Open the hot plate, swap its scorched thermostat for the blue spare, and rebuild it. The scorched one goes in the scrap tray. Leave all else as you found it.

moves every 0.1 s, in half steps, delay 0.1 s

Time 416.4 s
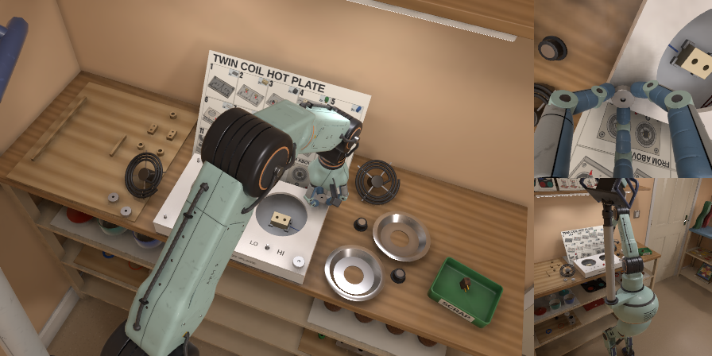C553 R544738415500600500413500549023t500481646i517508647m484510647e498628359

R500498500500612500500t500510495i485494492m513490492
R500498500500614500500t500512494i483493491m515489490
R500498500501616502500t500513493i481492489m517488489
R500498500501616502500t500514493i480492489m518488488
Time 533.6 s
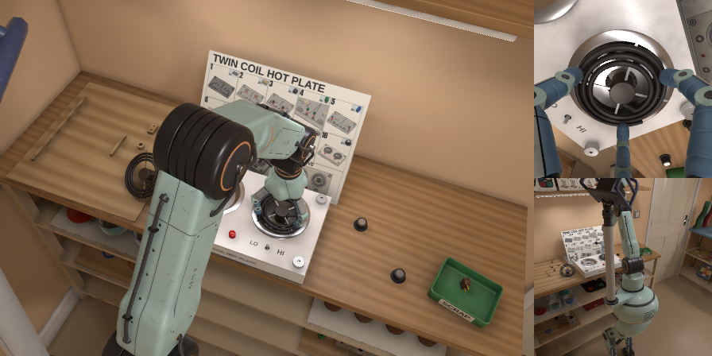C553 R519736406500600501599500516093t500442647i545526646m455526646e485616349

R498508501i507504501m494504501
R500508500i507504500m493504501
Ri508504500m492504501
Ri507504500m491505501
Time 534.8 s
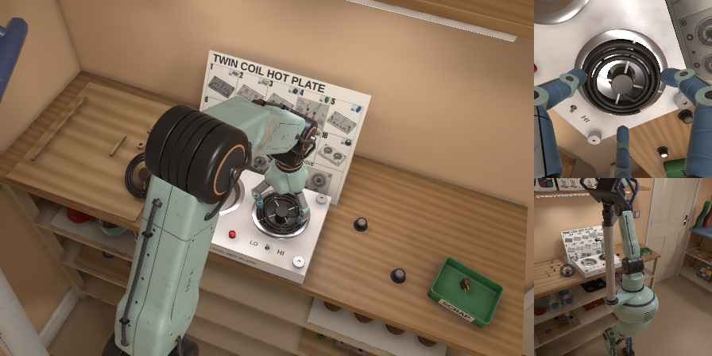C553 R519728406500600501599500516097t500446647i548528647m448530647e482614346

hold
hold
R484498512503492498500t500492500i506504500m494503500
R463496524505480494500t500481500i517510500m484509500
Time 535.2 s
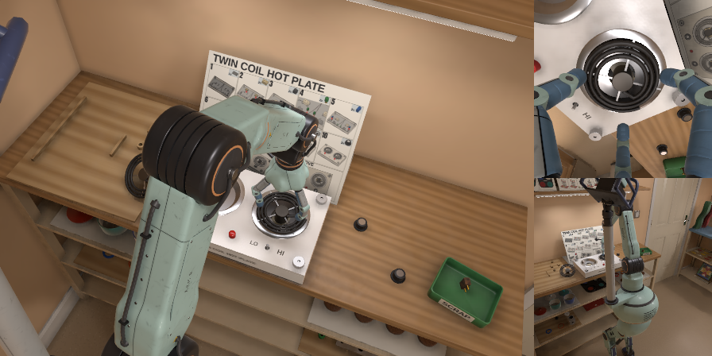C553 R519727406500600501599500517094t500445647i547527647m452528647e482613345

R436492541506466488500t500476500i523514499m477513499
R415490557508456484500
R402490563509450481500t500488499m490506499
R399492561508448480500t500495499
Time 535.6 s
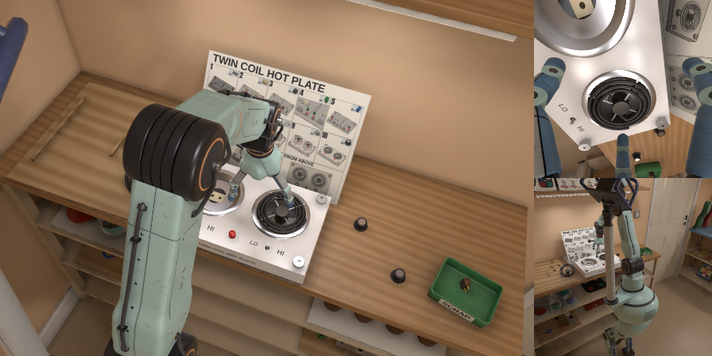C553 R504726416509599508590489543142t500421647i570541646m430540646e476612345

R393498550505448479500i501500500
R387502542504448478500
R385506536502446476500
R385508532502446476500
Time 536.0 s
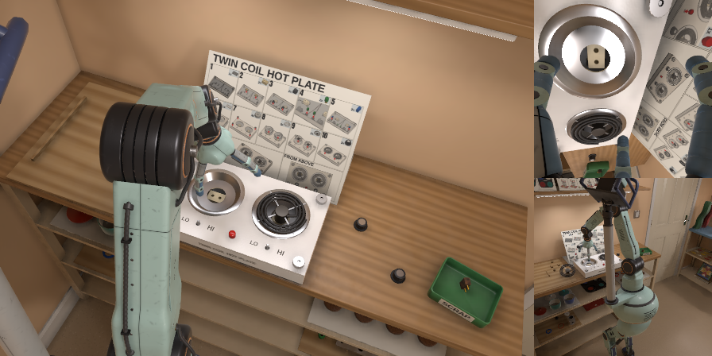C553 R481725427521596516563474573142t500417646i571541646m428541646e468612347

R382510528501448474500
R384514524499450471500
R385518514496452471500
R382522504494454472500
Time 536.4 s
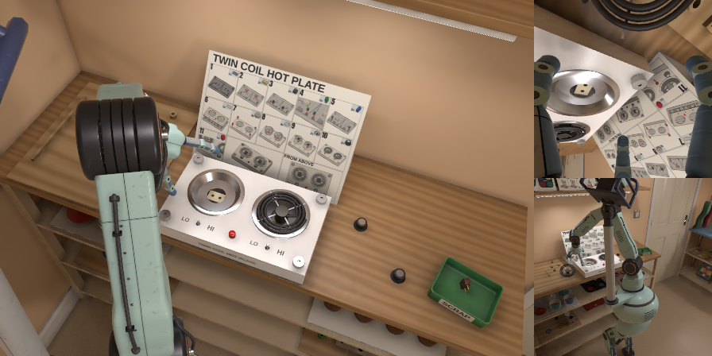C553 R456727433533591527523465591142t500417646i571541646m428541646e458614352

R384524497494456472500
R392524494494458472500
R418520495494468477500
R446514497497480485500
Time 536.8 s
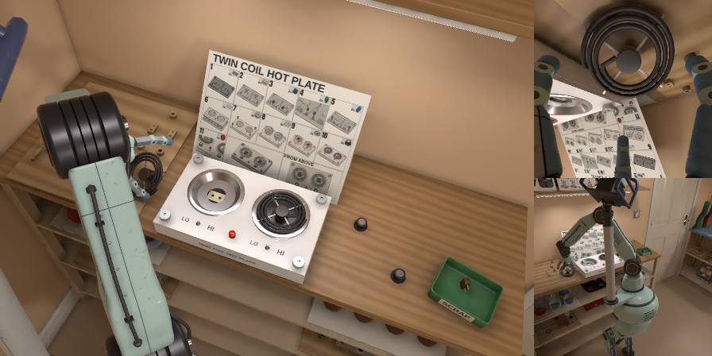C553 R432732433542584535485469594142t500417646i571541646m428541646e443620358

R474508499498490494500
R493502497
hold
hold
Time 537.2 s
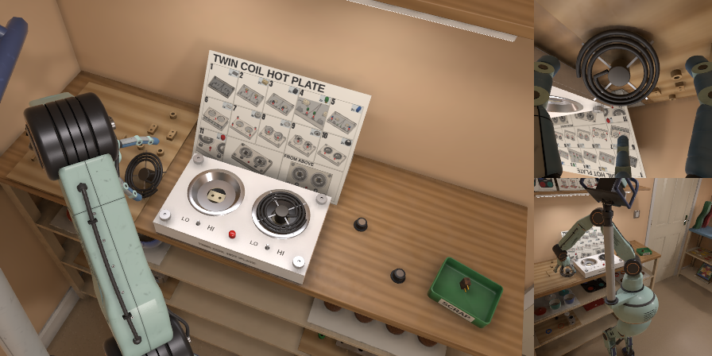C553 R427733432544582536477471593142t500417646i571541646m428541646e438622359

R507518503500498500500
R512534503502496499500
R516542505500496497500
R517542507
